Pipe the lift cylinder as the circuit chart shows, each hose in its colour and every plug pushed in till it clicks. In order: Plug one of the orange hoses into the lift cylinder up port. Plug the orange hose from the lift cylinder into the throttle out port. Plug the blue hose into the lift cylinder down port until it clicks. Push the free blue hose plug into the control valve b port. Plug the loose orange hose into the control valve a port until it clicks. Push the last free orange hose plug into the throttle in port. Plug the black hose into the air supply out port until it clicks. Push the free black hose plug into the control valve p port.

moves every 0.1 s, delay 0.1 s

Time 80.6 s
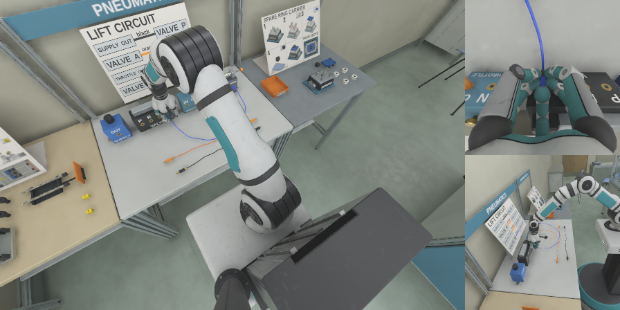C561 R421679403493599512408489538019t500482647i518494647m510510645r512483593l489495644e480558332

Rt500501499i499498499m501502500l494498499
Rt500504498i499501500m500499500l496499499
Ri500503501l498499500
hold
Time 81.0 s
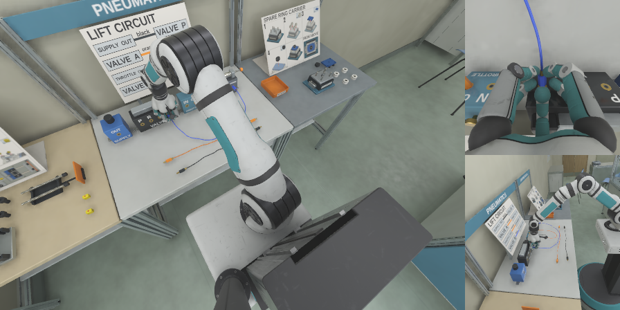C561 R421679403493599512408488538025t500479648i517491646m513515645r512483593l482493644e480558332

hold
R502499498t500501500m499500501l501501501
R504500495
R505501492
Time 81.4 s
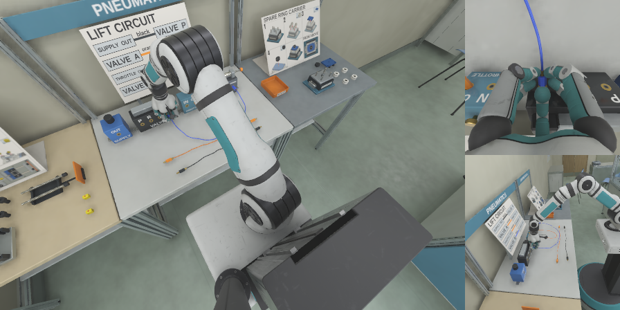C561 R421679403493599512408489538022t500481647i517494646m513513645r512483593l481492644e480558332

R506501491
R505500493m499501500l500501501
R504500495l500501501
R503500497l501501501
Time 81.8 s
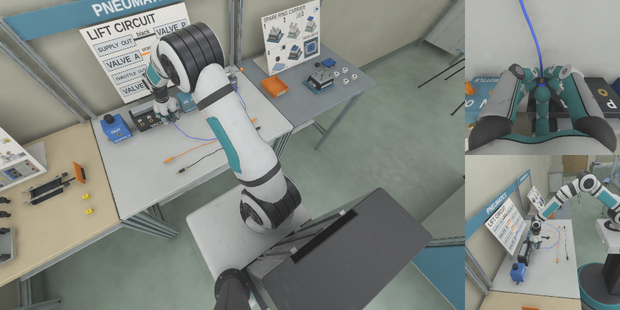C561 R423680400493599512408488538022t500482647i517494646m512513646r512483593l482493645e481556330

hold
hold
hold
Rm495493499l507503499
hold
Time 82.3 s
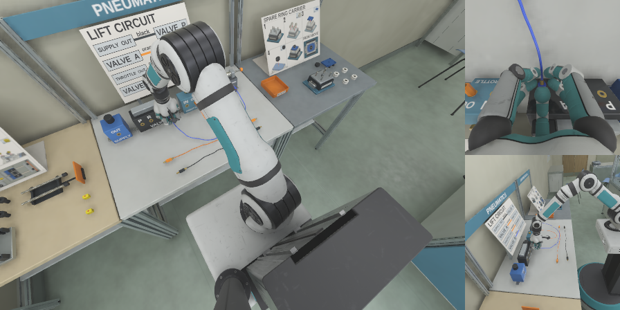C561 R424680399493599512408489538022t500482647i517494646m511514646r512483593l483494646e481556330

Rm494493498l508503499
Rm493491496l509503497
Rm494492496l510503496
Rm492490494l511503495
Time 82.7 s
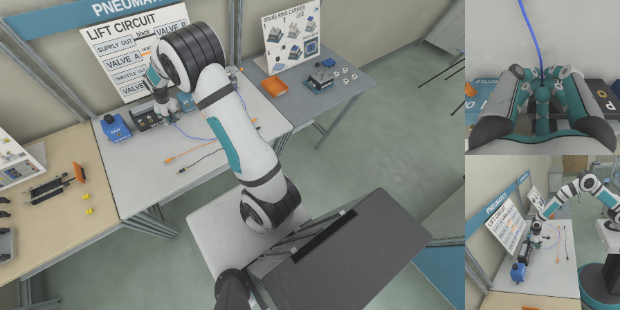C561 R424680399493599512408489538016t500482647i517494646m505507645r512483593l490497646e481556330

Rm491489491l511503494
Rm490489490
Rm489490490
Rm488490490
Rm488491490
hold
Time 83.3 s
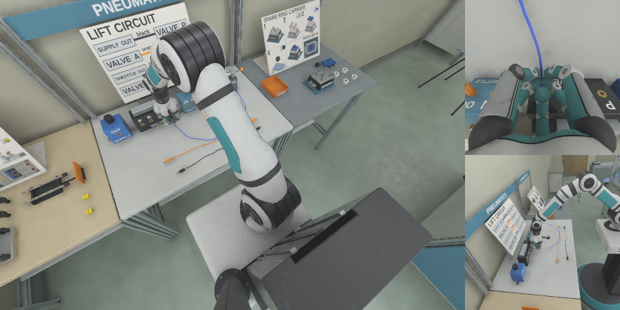C561 R424680399493599512408488538013t500482647i517494646m503503644r512483593l491496646e481556330

hold
R501499501
R500499503
R498498505
R497498507
R495497509
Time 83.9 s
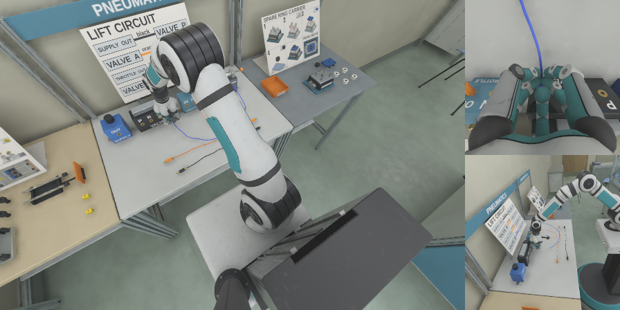C561 R423680400493599512408489538013t500482647i517494646m505502644r512483593l492494646e481557331

R494496511500500501500
R494496512m490502496
R494496513m488502495
R493496513m487502495
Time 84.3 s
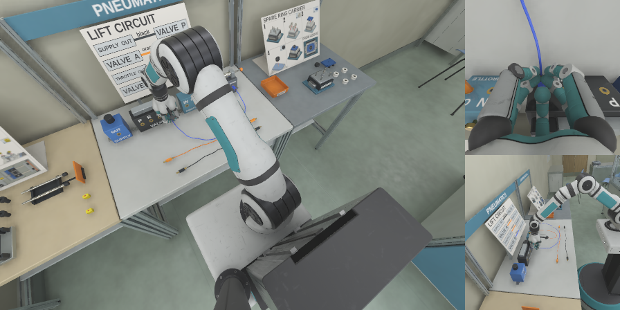C561 R422680402493599510408490538017t500479648i519493647m507498643r512483592l495490645e480559333

R493497512m486499493r500500503
Rm484497492r500500502
Rm483495490r500501503
R498498506
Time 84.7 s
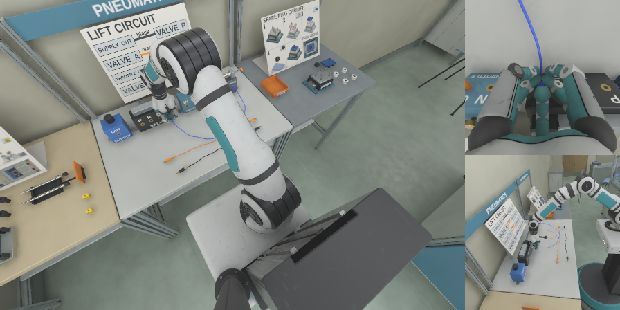C561 R421679404493599510408490538019t500478648i520493648m509498642r513482593l496489644e479560334

R500498503
R502499500
R504499498m488502497r500500498
R503499499m486500495r500499496
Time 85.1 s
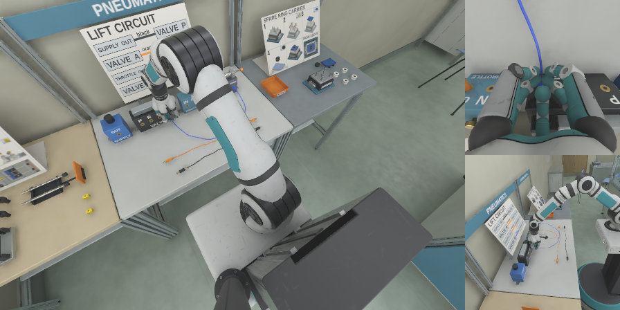C561 R421679403493599511408489538017t500479648i519493647m507500643r512483595l495491645e480558333

R502499500m484497493
Rm484496492r500500499
Rm483495490r500500501
Rm496506499l493498501
Rm501509501
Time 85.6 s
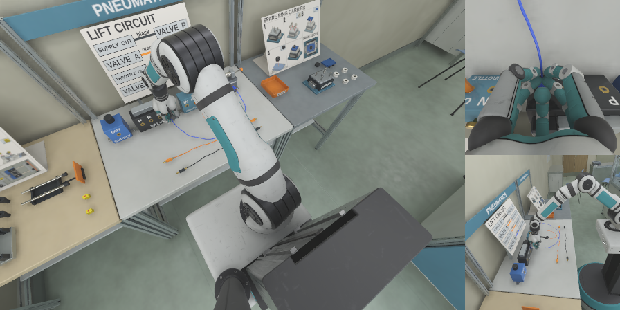C561 R422679402492599511408489538015t500481647i518494647m506503644r512483592l494494645e481558332

Rl493497501
Rm501508501l493497500
Rm502508500l493497500
Rm502508500l493498500
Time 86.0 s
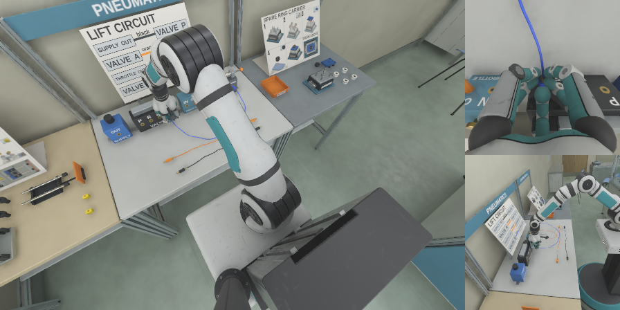C561 R422680402493599511408489538017t500481647i517494647m508506643r512483592l487491645e481558332

Rm502508500l495499500
Rm502509501
Rm506509504l498501500
Rm504505504l498502501
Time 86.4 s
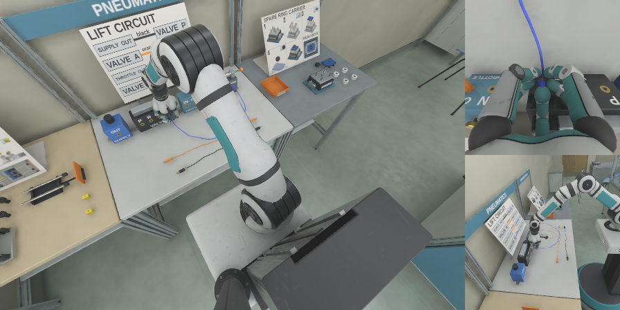C561 R422680402492599511408489538022t500482647i517494647m510514642r512483592l481489645e481558332

Rm502502503l499503501
Rl499502501
Rm499499501l500502501
R501498500
R502494499
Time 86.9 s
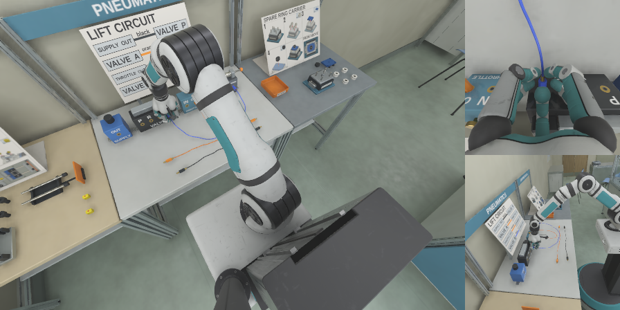C561 R422679402492599511408489538026t500482647i517494647m514518646r512483592l479492646e481558332

R503490497
R504482492
R506475487
R509474477500497500500
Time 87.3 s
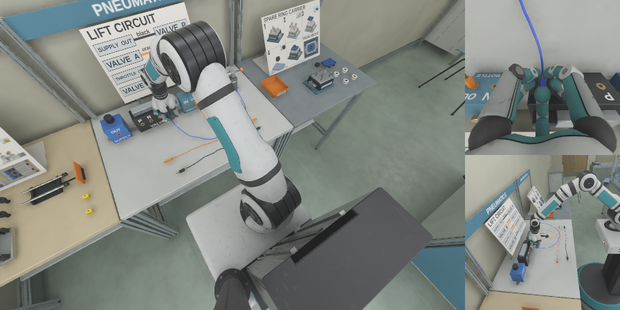C561 R423675400492599511408488538025t500482647i517494647m513518647r512483592l479493647e482555329

R510477467500492499500
R509483462500486499500
R507490461500480500500
R504496465500476500500
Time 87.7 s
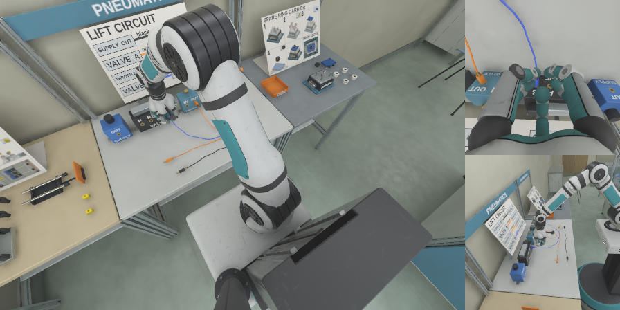C561 R426666387492599511404489526025t500482647i517494647m513518647r512483592l479493647e488545319

R501500469499474500500
R499503472499473500500
R499503475500473500500
R499504476500473500500
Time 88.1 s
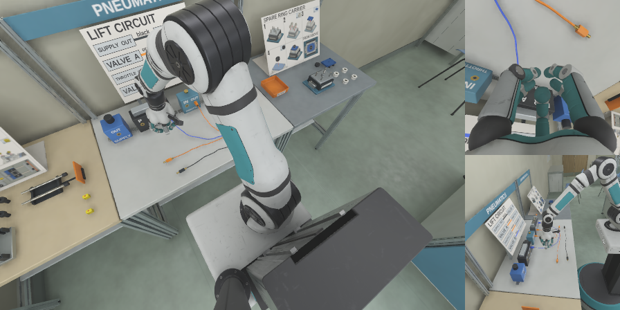C561 R426666373488599507401489487025t500482647i517494647m513518647r512483592l479493647e491540313

R499504475499473500500
R498504475499474500500
R498504476500474500500
R498504476500473500500
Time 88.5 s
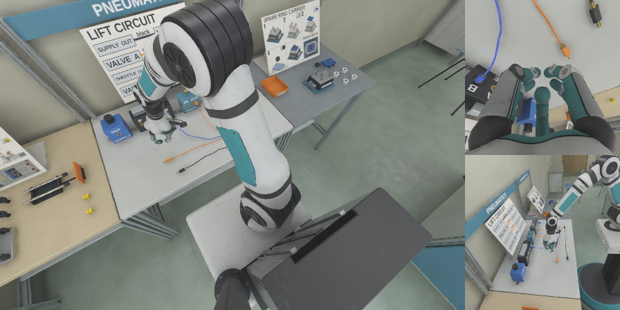C561 R425668362487599501415489449025t500482647i517494647m513518647r512483592l479493647e491539310

R498504476499473500500
R498504476499474500500
R499503478500476500500
R499502484500482501500
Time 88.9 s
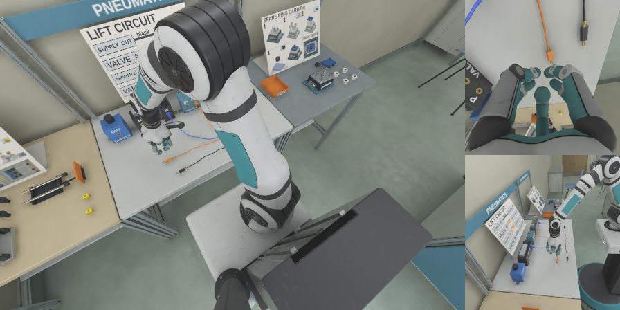C561 R423670351488599495443489419025t500482647i517494647m513518647r512483592l479493647e490539308

R499501490500489501500
R500500495500495500500
hold
hold
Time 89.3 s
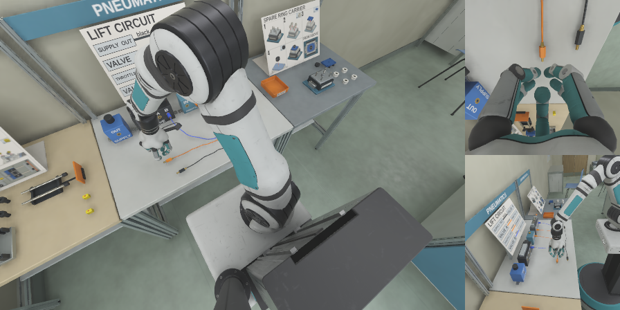C561 R423671346488599494459489409025t500482647i517494647m513518647r512483592l479493647e490538306

R504504501
R507511503
R510519505499500500500
R511525506
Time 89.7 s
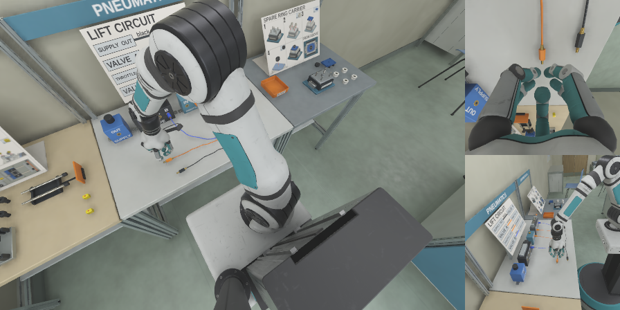C561 R424673347488599493460489409025t500482647i517494647m513518647r512483592l479493647e489539308

R510527505
R507526504
R504521502
R502515500
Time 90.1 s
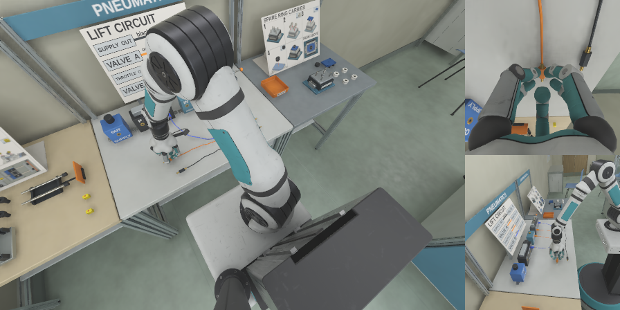C561 R427685349488599492460488409025t500482647i517494647m513518647r512483592l479493647e484544313

R502509499
R502505500
R501502500500500501500t500499500
R501502499
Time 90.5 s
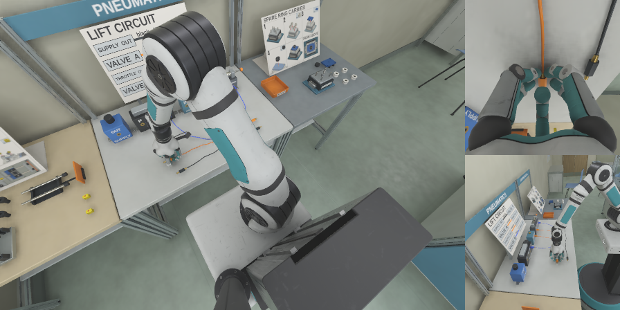C561 R428690349488599493460489409024t500483646i517495646m513518647r512483592l479493647e482546315

Rt500497500
Ri501499502
Rt500497501m496494500l507502500
Rt500499502i503499503m494492498l509503498
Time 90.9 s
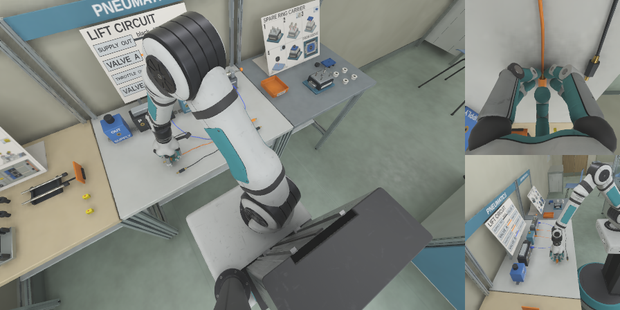C561 R428690349488599493460488409025t500482645i516495646m513518647r512483592l479493647e482546316

Ri504498503m494492497l510503497
Rt500501502i506498503m493490496l511504496
Ri507497502m493491495l511504495
Ri508497502m493491495l511504495
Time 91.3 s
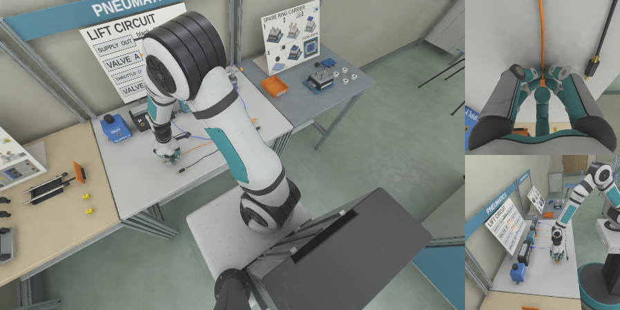C561 R428690349488599493460489409018t500483646i516495647m508510645r512483592l488496645e482546316

Rt500498500i508496502m492490493l511504494
hold
hold
Rt500498500i497502500
Rt500499499i495503500
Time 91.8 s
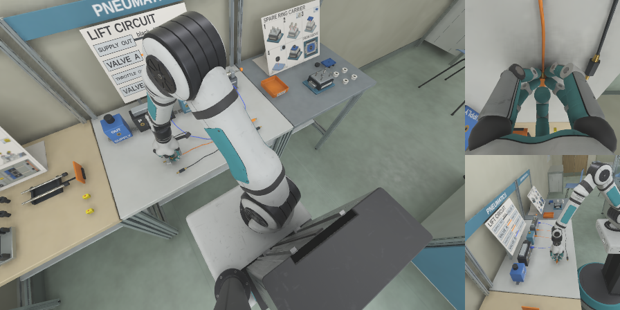C561 R427690349488599493460488409017t500483646i519493647m508508645r512483592l490495645e482546316

Ri493504500
Rt500500499
R502501499t500500501
R501498499i499500499
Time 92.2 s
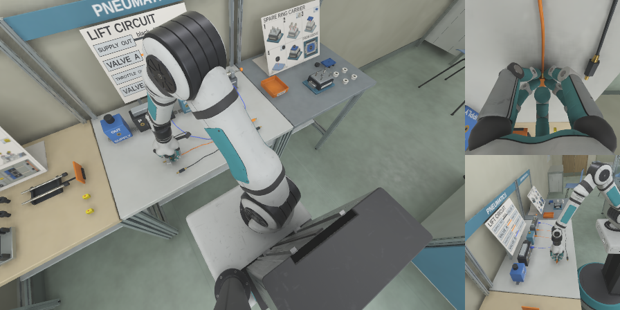C561 R428690349488599493460488409017t500482645i515496647m507508645r512483592l490496645e482546316

R501492500500501500500
R501482501500503500500i503498499
R501473503500506500500i506497500
R501471507500512500500i507496500
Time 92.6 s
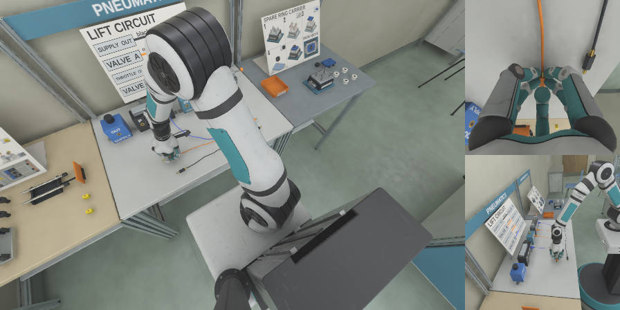C561 R428686349488599493458488410017t500482647i516495647m507507645r512483592l490495646e484544314

R501472511500517500500i503498500l509506494
R500477513500521500500i498501500m491493494
R499483514500523500500
R499489514500524500500
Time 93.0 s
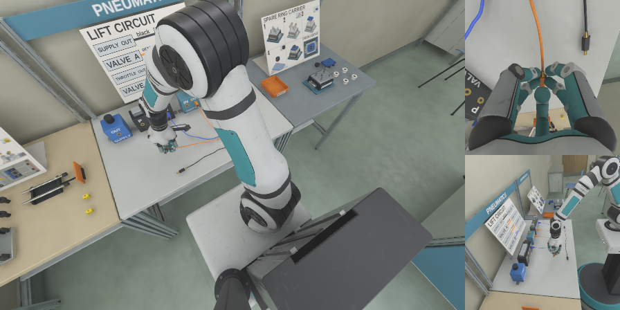C561 R427674355486599497433488426017t500482647i520493647m508507645r512483592l490495645e490539310

R499492514500524500500
R499495515500524500500
R499497515500524500500
R499498514500524500500
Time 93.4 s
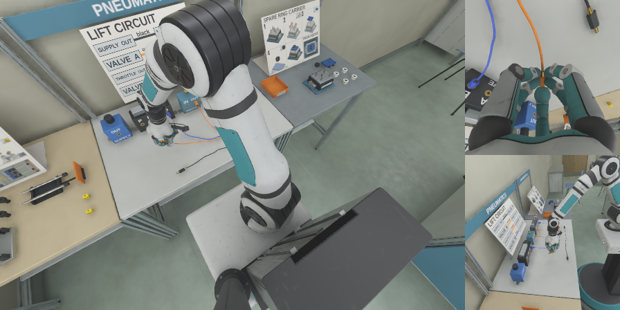C561 R426671362486599502411488456017t500482647i518494647m507507645r512483592l490495645e491539310

R499498514501524500500
R499499515501523500500
R498500515500524500500
R497501517500524500500
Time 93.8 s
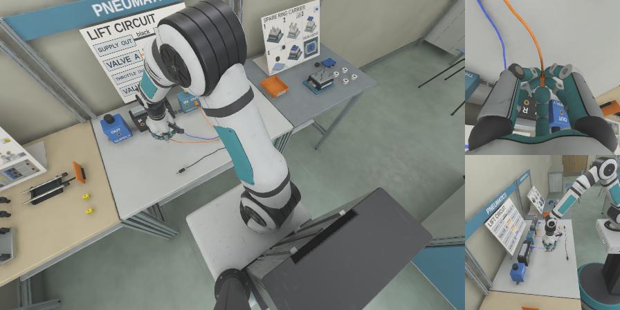C561 R425671368488599507401489491017t500482647i518494647m507507645r512483592l490495645e489541312

R496503519500524500500
R495505521500522500500
R492507523500520500500
R490509525501515500500
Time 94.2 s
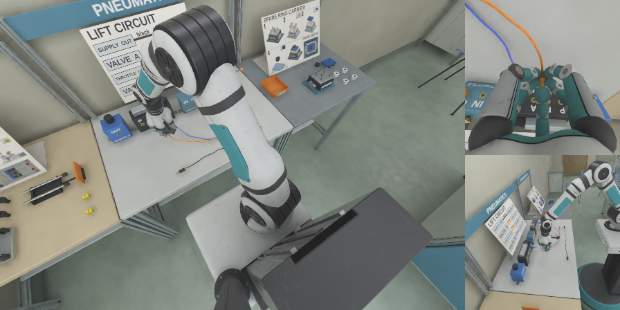C561 R423673377492599510404489526017t500482647i518494647m507507645r512483592l490495645e486544317

R489511524501510500500
R489510522500505501500
R490508520
R492505516501500500500
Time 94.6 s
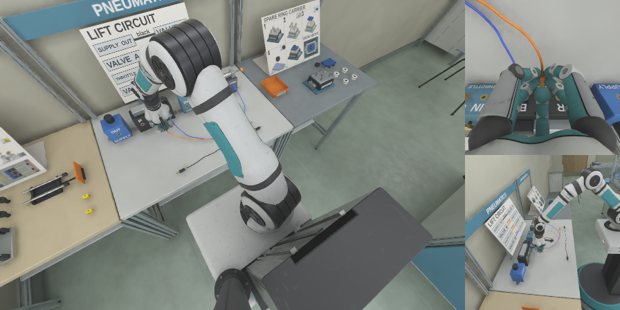C561 R417678388493599511408489538017t500482647i518494647m507507645r512483592l490495645e480552324

R493503512
R496500508
R499499505
R500498502500500501500
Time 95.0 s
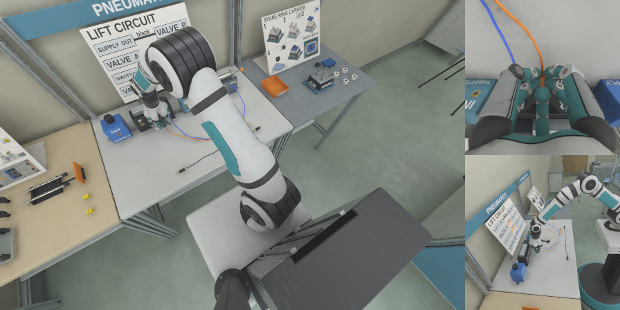C561 R415680393493599512408489538017t500482647i518494647m507507645r512483592l490495645e477557327

R501499500
hold
hold
Ri499500500m490490492l513507492
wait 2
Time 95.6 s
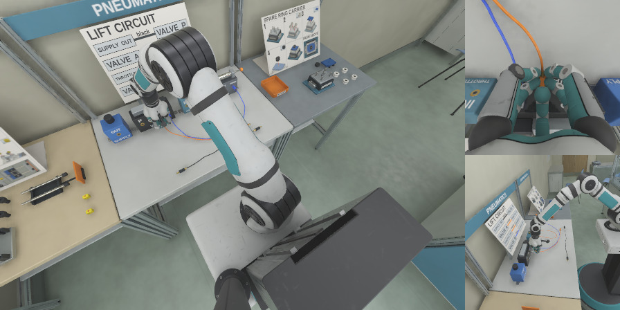C561 R414679393493599512408489538017t500482647i518494647m507507645r512483592l490495645e477557328

Rm489491491
Rl512507492
hold
hold
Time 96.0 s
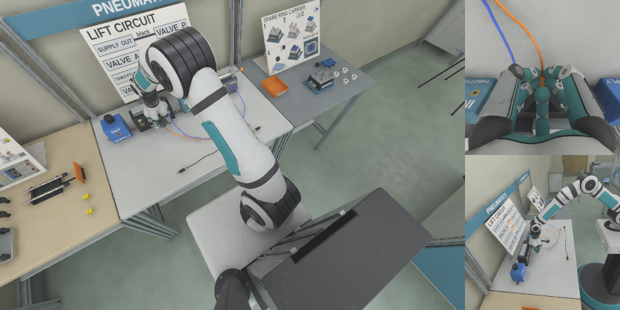C561 R414679393493599512408489538017t500482647i518494647m508507645r512483592l491495646e477557328

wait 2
R500499501
R500498502
R499498504
R498498505
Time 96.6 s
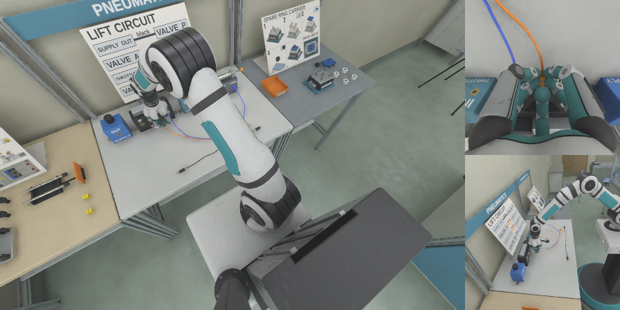C561 R414679394493599512408489538017t500482647i518494647m508507645r512483592l491495646e477557328

R498499506
R498499505
R499498504
R499498503
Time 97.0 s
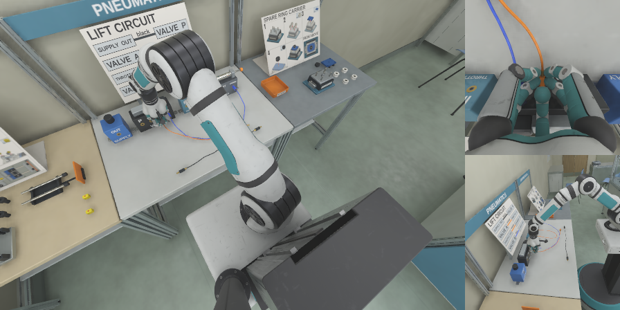C561 R412679396493599512408489538017t500482647i518494647m508506645r512483592l491494646e476559329

R500499502
hold
hold
R500498502
R499498503
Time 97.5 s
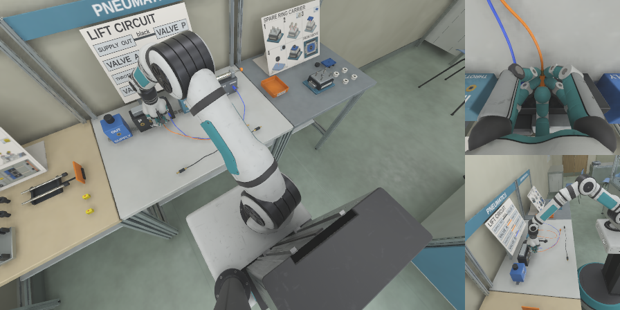C561 R412679397493599511408489538018t500481647i518494647m509506645r512483592l492494645e476559330

R498498504i499501499
R498498505t500503499i499502499
R498497506t500505498i498504498
R498498504t500506497i497504498
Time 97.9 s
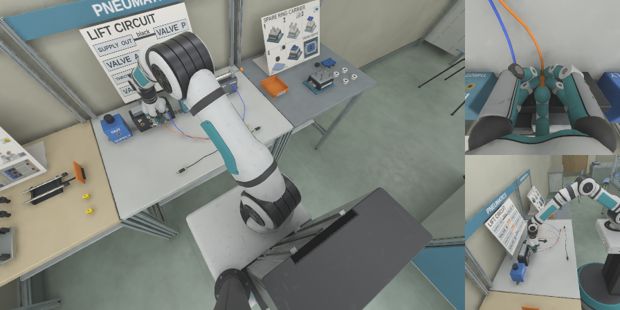C561 R412679398493599511408489538018t500481647i518493647m509505645r512483592l492493645e476560330

Rt500507495i496505497
Rt500508494i495505497
R500498502
R501498501
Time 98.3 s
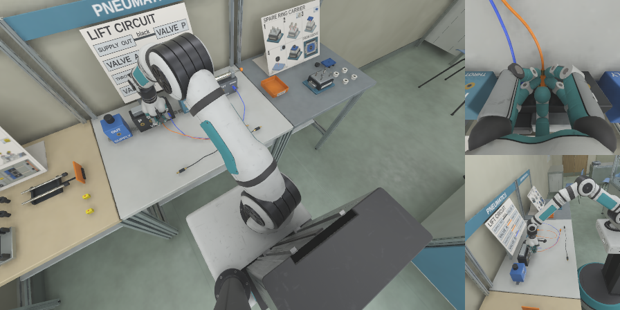C561 R411679398493599511408490538017t500482646i518495647m509505645r512483592l493493645e475561331

R501499499
R501499498
hold
Rt500498503i499497501
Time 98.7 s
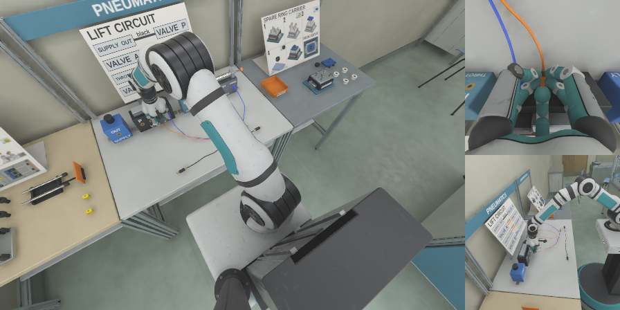C561 R412679398493599512408489538016t500484644i518497646m509507645r512483592l492495645e476560330

R501499500
Rt500497503
Rt500498502m502504500l495499500
Rt500499501i499499499m504506501l493498501
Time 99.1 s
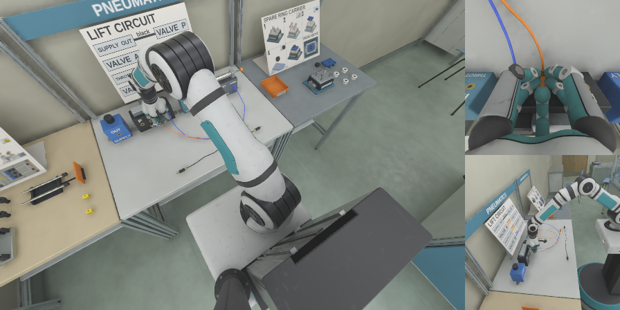C561 R412679398493599512408489538018t500482647i518494647m508507645r512483592l492494645e476560330

Rt500500499i499499498m504506500l493498500
Rt500501499m504506500l493498500
Rt500502499i499501498
Rt500504498i499502499m502502500l498500500
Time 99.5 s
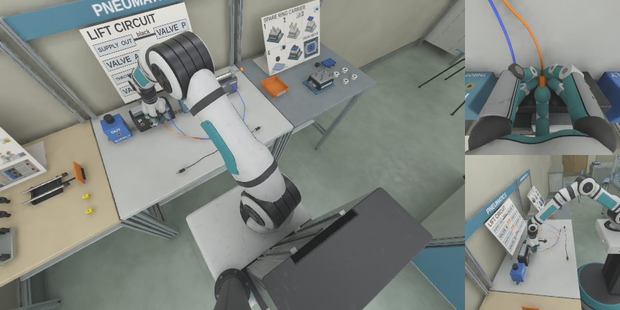C561 R412679398493599512408489538022t500481647i517493646m512512645r512483592l485492645e476560330

Rt500505496i500501500m501500500
Rt500506496i501501502l501500500
Rt500505496i500500502
Rt500504498i499500502
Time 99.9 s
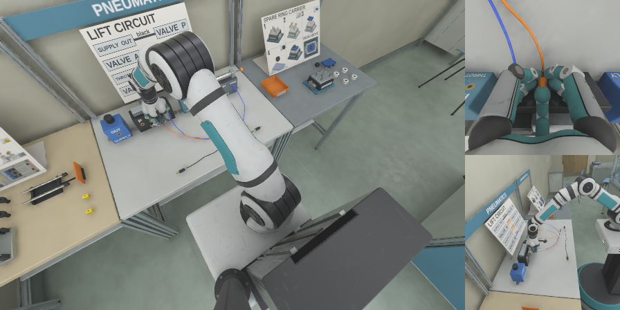C561 R412679398493599512408489538022t500483645i517495645m514514645r512483592l483492645e476560330

Rt500502500
Rt500499502
Rt500497503i498499499
Rt500496504i498499498
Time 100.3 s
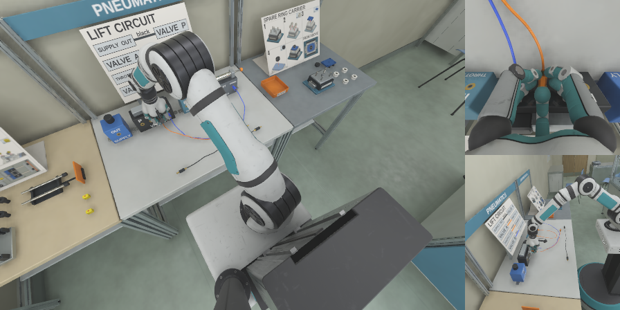C561 R412679398493599512408489538022t500484645i518495648m514514645r512483592l484492645e476560330

R503500498
R504501496
R505501493t500501498i501501500
R506501491i502501501
